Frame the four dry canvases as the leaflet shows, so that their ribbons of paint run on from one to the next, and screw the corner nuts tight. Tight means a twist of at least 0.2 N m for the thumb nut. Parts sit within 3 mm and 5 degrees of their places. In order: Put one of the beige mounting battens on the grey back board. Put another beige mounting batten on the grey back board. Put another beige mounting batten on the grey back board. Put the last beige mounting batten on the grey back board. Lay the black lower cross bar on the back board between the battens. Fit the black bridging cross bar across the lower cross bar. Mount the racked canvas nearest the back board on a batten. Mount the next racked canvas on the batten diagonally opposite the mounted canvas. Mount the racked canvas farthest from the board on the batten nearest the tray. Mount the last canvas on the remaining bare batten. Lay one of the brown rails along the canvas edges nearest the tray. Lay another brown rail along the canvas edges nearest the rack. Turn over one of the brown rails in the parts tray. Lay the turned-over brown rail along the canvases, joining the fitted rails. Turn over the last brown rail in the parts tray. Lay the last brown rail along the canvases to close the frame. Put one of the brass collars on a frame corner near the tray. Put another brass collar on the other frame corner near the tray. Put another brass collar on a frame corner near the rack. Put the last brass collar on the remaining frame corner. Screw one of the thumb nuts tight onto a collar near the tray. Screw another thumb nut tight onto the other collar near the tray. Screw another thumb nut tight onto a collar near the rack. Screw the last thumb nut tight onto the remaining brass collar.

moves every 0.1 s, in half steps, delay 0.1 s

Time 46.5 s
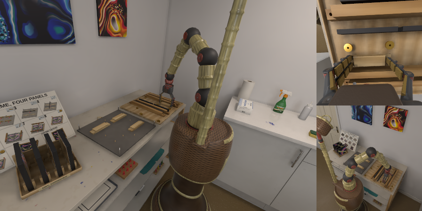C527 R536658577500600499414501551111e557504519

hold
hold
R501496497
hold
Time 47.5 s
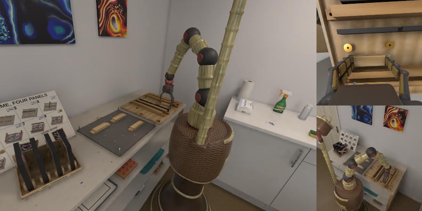C527 R536658577500600499414501551101e557504519

hold
hold
R501470497
R499442496501502502500
R493414485501504502500
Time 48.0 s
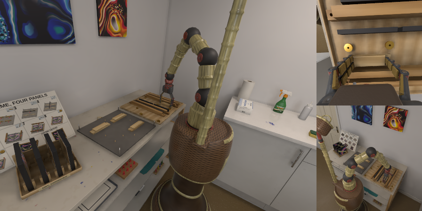C527 R536655577500600500414500551101e558501516

R483414463500510500500
R463438436500520500500
R447472411497528499500
R440496396497532499500
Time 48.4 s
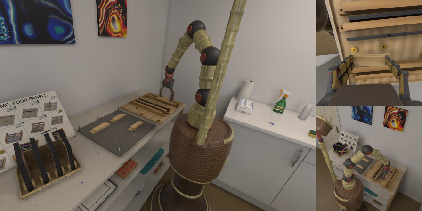C527 R532642571500600501418499557101e559494506

R438498397498534501500
R439498394499534503500
R440496393499534503500
R442498392498532501500
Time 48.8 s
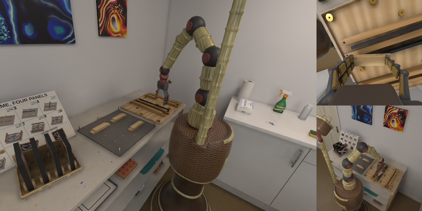C527 R518641548500600501436499577101e554489492

R440498393498532501500
R439500394497534502500
R439498394497534502500
R440498393497534502500
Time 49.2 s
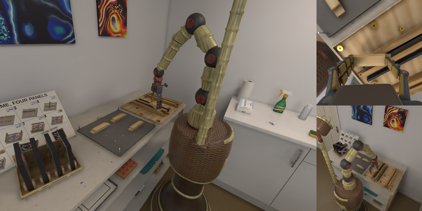C527 R507641528501600501456499590101e550487483

R440498396498532501500
R441498395497534502500
R440498393497534502500
R440498393497534502500
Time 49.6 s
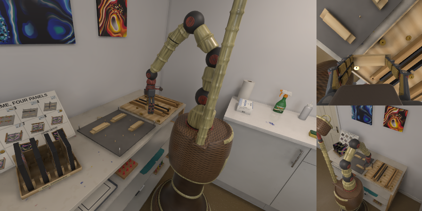C527 R496641510501600502475499597101e547487476

R441498395497532502500
R441500395497532502500
R441498395497534502500
R441498395497534502500
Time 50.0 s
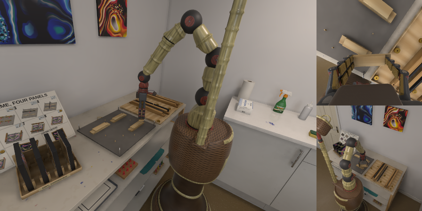C527 R484641489501600502498498600101e542487468

R441498398497534502500
R442498397496534501500
R440496396496534501500
R441498395498534501500
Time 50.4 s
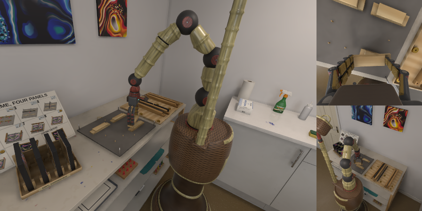C527 R470641466501600501524499597101e533490458

R442500397498532501500
R445504400498532501500
R449510411497530502500
R466526441497520502500
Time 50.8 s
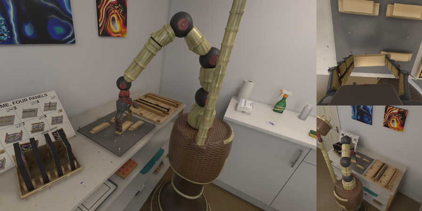C527 R460642449501600502543498590101e528493452

R486536471
R498528494
R502510499498500501500
hold
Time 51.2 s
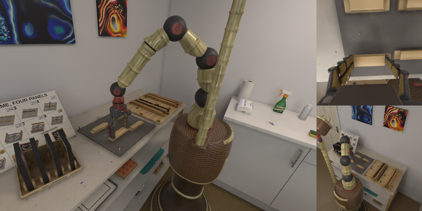C527 R455648441501600501551499586101e521497448

hold
hold
hold
hold
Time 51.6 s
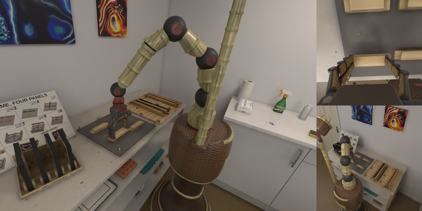C527 R455648441501600500551499586101e521498448

R503496505
hold
hold
hold
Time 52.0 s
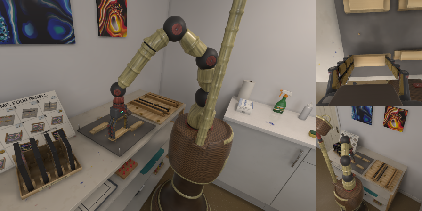C527 R455648441501600500551499586101e521497448

R503514501
R503530501
R503534501
R500524500
R503516501
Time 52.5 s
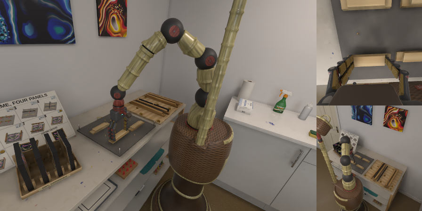C527 R455653441502600500551499586101e518500448

R506514501
R504508499
hold
R503496501
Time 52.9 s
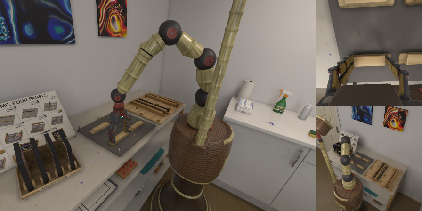C527 R455657441501600500551499586101e516502448

hold
hold
hold
R503496501500500500514
R503496501500500500511
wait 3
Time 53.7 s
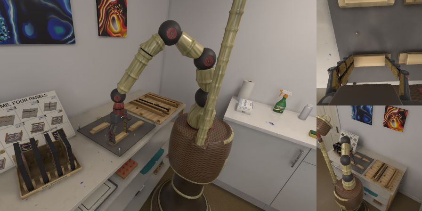C527 R455657441501600500551499586104e516502448

hold
R503494501
R503472501
R505448504500500500460
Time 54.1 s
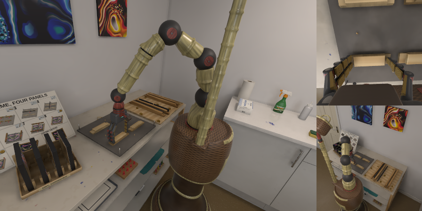C527 R455656441501600500551499586113e517501448

R514430525499500503460
R528432551500500500460
R541454578500500500460
R549480594500500500460
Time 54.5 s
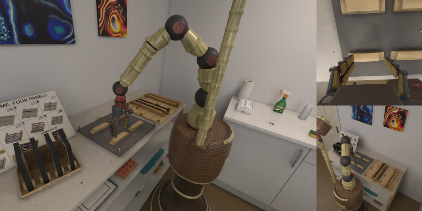C527 R458645445500600500551500586095e525495451

R555498603502500499460
R555500603502500499460
R554498601502500499460
R555498603502500499464
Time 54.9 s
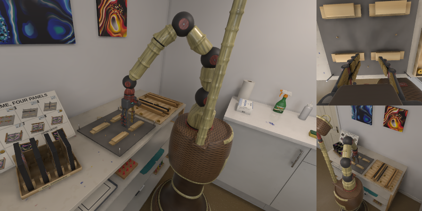C527 R468643467500600499551501586054e533491461

R555498603
R556498604
R555498603
R556500604
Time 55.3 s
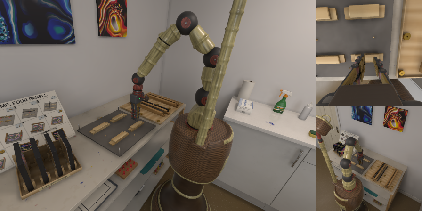C527 R479643487500600499551501586022e539489470

R555500603
R555498603
R555498603
R556498604
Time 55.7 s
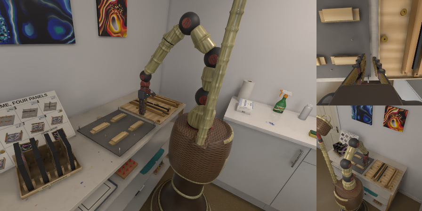C527 R488643504500600499551501586022e542489476

R556498604
R556498604
R555498603
R557500602
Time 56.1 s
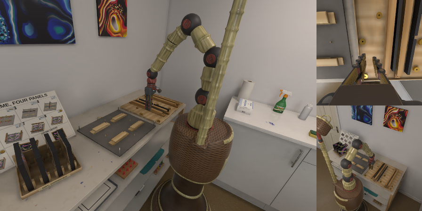C527 R498643525500600499551501586022e546490485

R555498603
R555498603
R553498599503502498500
R551500593
